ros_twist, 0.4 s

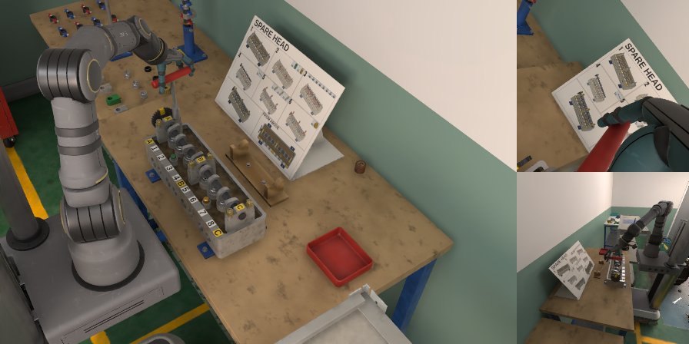R 396 346 266, 0 0 -100, 97 25 0, 81, tips 1 -9 102, 22 83 106, 4 93 104. Base. Camera -53 -719 1101, 39 58 -72, 84 -54 2

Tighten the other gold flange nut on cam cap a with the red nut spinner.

twist: {linear: {x: 0.000, y: -0.001, z: 0.001}, angular: {x: 0.00, y: 0.01, z: -0.25}}
gripper: {position: 0.064}
thumb: {thumb_x: -0.002, thumb_y: -0.017, thumb_z: -0.002}
index: {index_x: -0.001, index_y: 0.010, index_z: -0.002}
middle: {middle_x: 0.000, middle_y: 0.007, middle_z: 0.001}
cmd_vel: {linear: {x: 0.000, y: 0.000}, angular: {z: 0.000}}
